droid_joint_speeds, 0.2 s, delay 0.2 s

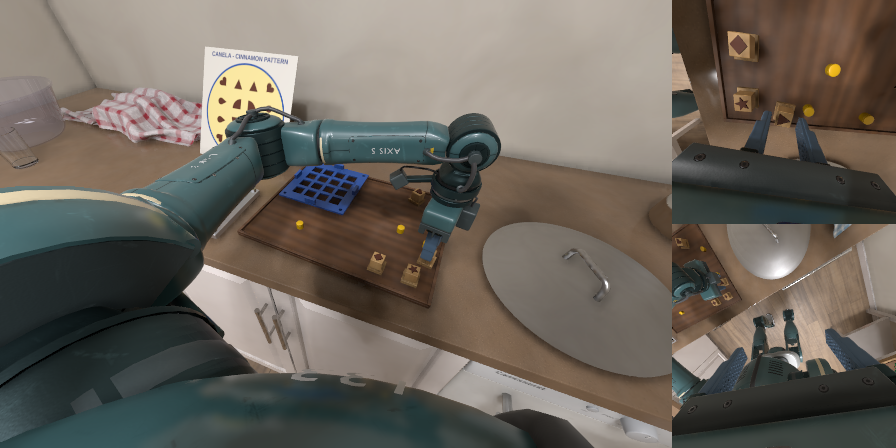R joints 161 28 -116 85 -30 109 -127, 323 -140 1361, 0 0 -100, 0 -100 0, 110. L joints 80 30 -80 97 -98 96 -20, 465 101 967, 0 0 -100, 100 7 0, 35. Torso joints 414. Base. Head 37 44. Camera 95 49 1346, 57 43 -70, 60 -80 0

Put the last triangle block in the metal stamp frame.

[0.00, 0.00, 0.00, 0.00, 0.00, 0.00, 0.00, 0.00, -0.04, -0.01, -0.02, -0.02, -0.04, -0.04, -0.01, 0.68, 0.000, 0.000, 0.000, 0.00, 0.00, 0.00]
